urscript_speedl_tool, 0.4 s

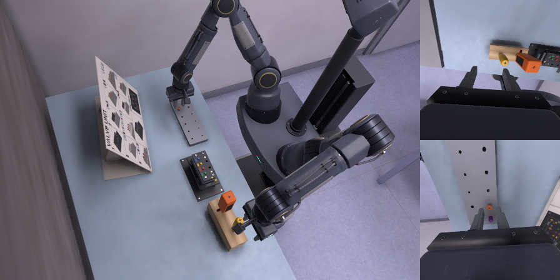R 21 1285 904, 0 100 0, -91 0 -41, 26. L 265 1063 299, 0 100 0, -45 0 89, 58. Base. Camera 1349, 11 86 49, 99 -12 0

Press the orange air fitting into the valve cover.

speedl(in_tool([-0.001, -0.001, 0.040, 0.00, 0.00, 0.00]), a=5) # right
rq_move(196) # right
speedl(in_tool([0.000, 0.000, 0.000, 0.00, 0.00, 0.00]), a=5) # left
rq_move(119) # left
set_base([0.000, 0.000, 0.000])
